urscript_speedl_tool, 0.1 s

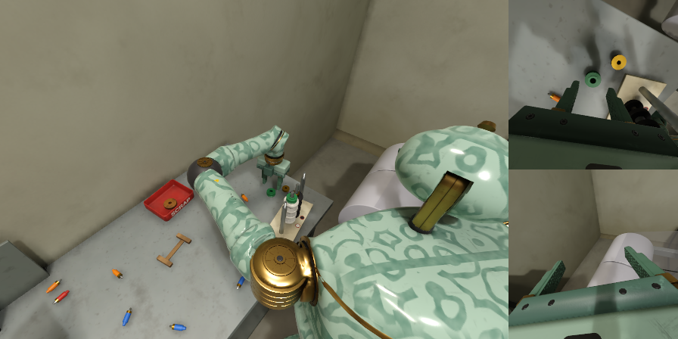R 583 586 701, 10 34 93, 99 -2 -10, 110. L 72 729 684, 0 100 -1, 86 -1 -51, 51. Base. Camera 1594, 0 69 72, 100 -1 0

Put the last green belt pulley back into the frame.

speedl(in_tool([0.000, 0.000, 0.000, 0.00, 0.00, 0.00]), a=5) # right
rq_move(0) # right
speedl(in_tool([-0.003, -0.004, 0.037, 0.00, 0.00, 0.00]), a=5) # left
rq_move(137) # left
set_base([0.000, 0.000, 0.00])
